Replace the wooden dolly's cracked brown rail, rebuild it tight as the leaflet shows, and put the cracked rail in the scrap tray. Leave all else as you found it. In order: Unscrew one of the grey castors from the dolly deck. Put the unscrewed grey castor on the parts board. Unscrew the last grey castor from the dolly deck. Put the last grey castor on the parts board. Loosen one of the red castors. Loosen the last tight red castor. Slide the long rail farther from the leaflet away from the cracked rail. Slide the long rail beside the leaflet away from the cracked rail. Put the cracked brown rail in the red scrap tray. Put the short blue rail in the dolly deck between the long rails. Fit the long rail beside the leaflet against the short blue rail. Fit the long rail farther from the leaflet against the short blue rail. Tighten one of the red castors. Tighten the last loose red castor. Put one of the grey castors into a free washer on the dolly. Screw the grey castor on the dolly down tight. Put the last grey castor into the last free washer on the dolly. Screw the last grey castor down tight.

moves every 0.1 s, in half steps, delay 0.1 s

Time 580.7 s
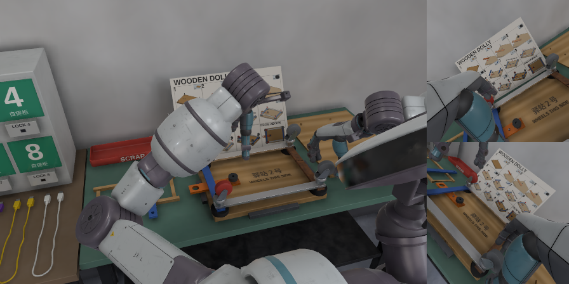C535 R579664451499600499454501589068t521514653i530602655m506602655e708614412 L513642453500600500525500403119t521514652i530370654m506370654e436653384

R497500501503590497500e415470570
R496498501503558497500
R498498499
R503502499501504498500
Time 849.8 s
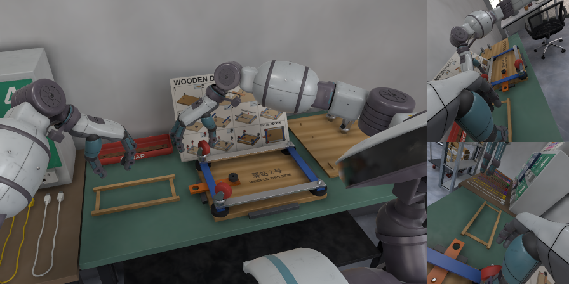C535 R480663477500600500401500484078t521508653i530606654m506606654e611620449 L431642424500600500417500444043t521473653i529410655m505411655e400624308

R479500479t502503500
R476500482
R473498487t501503500e478490497
R471498493t500503500
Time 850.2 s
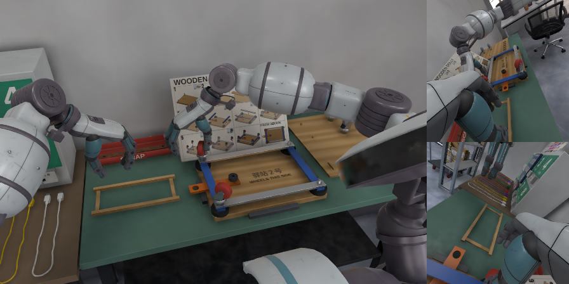C535 R475663474500600500401500484077t523509653i530606654m506606654e607620448 L431642424500600500417500444043t521473653i529410655m505411655e400624308

R470498501
R471502506t499503500
R473502513
R476500518t498503500
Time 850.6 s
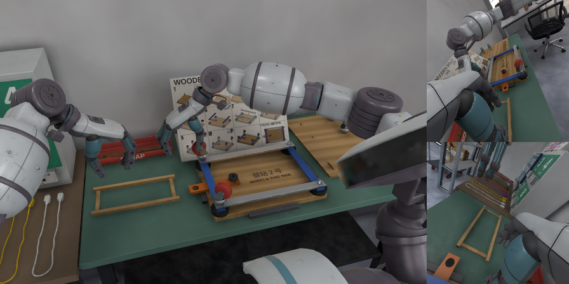C535 R470663475500600499401500484076t523510653i530606654m506606654e601620447 L431642424500600500417500444043t521473653i529410655m505411655e400624308

R479500521
R484500524t497502500
R489502528t497500500
R494502532
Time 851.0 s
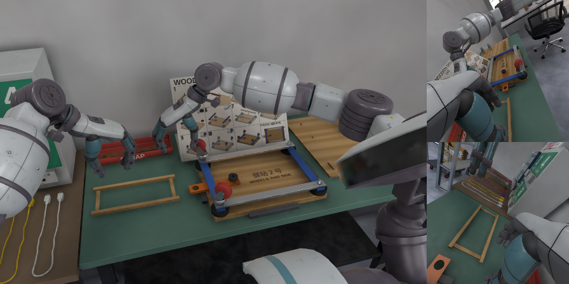C535 R466663479500600499401500484074t523512653i530606654m506606654e595620446 L431642424500600500417500444043t521473653i529410655m505411655e400624308

R501502532t497498500
R506500529e490494499
R513500527
R516500524t498497499
